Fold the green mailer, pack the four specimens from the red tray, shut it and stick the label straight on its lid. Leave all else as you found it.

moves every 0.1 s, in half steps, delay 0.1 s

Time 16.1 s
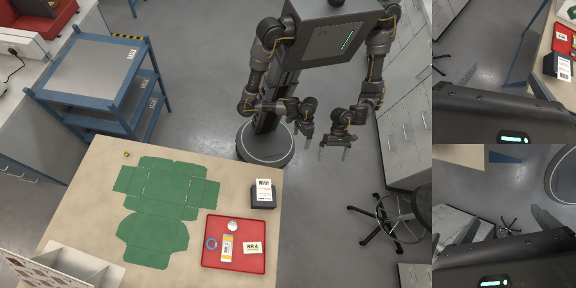C563 R619762387508593463481538591110e548743432 L645746351499573432401487489110e704730431

L552530532520402554500
L544526535518412548500e478524537
L538526536517420542500e482520534
L534526536519428538500e485516530
L529526537518436534500e483516530
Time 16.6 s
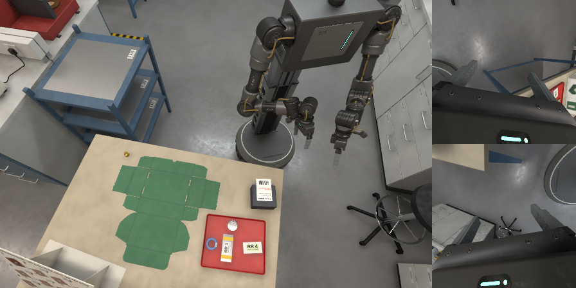C563 R619762387508593463481538591110e548743432 L658755360512587453456462419110e696737442

L523524538515444528500
L518522536515452522500
L516518530512460519500
L511516525510468515500
L506512519509478509500
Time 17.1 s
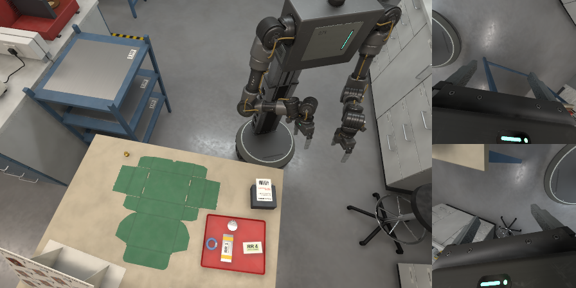C563 R619762387508593463481538591110e548743432 L664761369507595470508469405110e692741449

L505508511507486505500
hold
hold
L500500500500500500500
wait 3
B500500497
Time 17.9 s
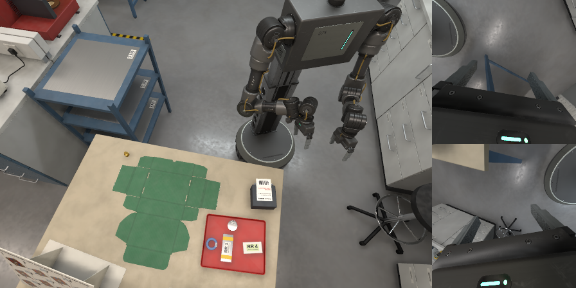C563 R619762387508593463481538591110e548743432 L665763372506597475520474405110e691742451

B500500491
B500500485
B500500479
L498498500 B500500474
B500500468
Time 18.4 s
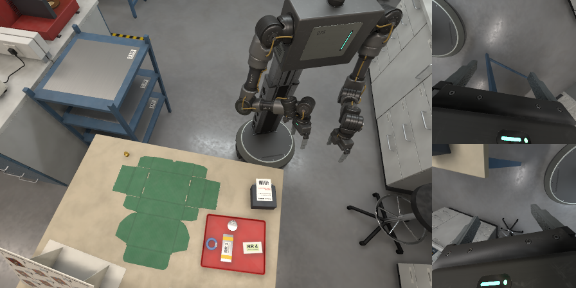C563 R614762387506593463485538591110e545743435 L659763370504597475515474405110e689742448

R498500500 L498500500 B500500463
L498500500 B500500458
B500500454
B500500448
B500500443
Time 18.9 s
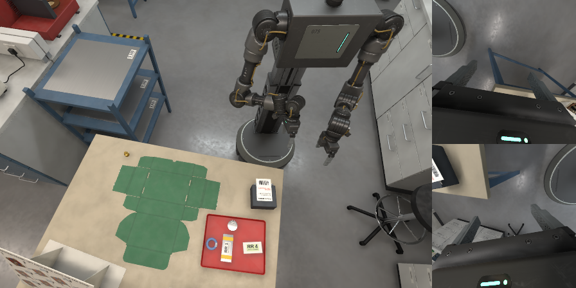C563 R598762390500593462500538593110e538743447 L640763366500597474500474403110e683741438

B500500439
B500500436
B500500433
R500500502 B500500429
L498500500 B500500426
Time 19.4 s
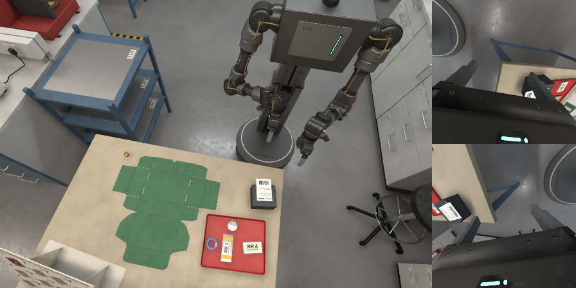C563 R574762398491593463522538590110e531743468 L609763365494597475476474406110e669741425

B500500422
B500500420
B500500420
B500500418
B500500416
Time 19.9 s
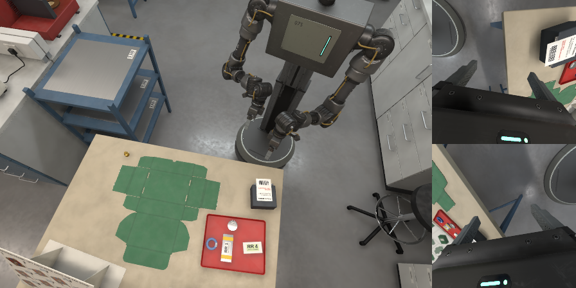C563 R549762417480593468548538579110e528743495 L573763374487597478450474418110e648741414

B500500415
B500500416
B500500415
B500500416
B500500417
